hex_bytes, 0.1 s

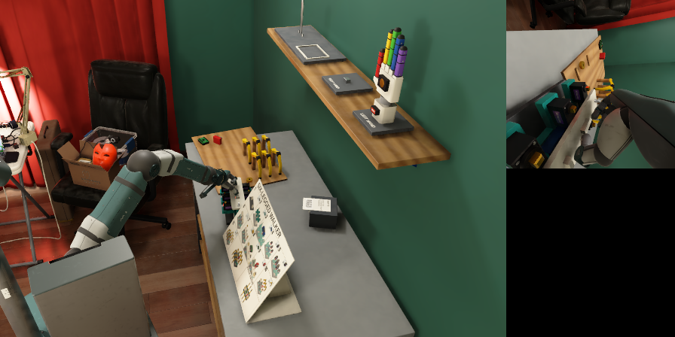R -60 1157 1479, 66 75 9, -12 -1 99, 19, tips 17 23 106, 17 71 108, 6 43 72. Base. Camera 1258, 0 58 81, 100 0 0

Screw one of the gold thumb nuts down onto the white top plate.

7A480379B800800800DDE80881A8008077E27FF80080680E800800800
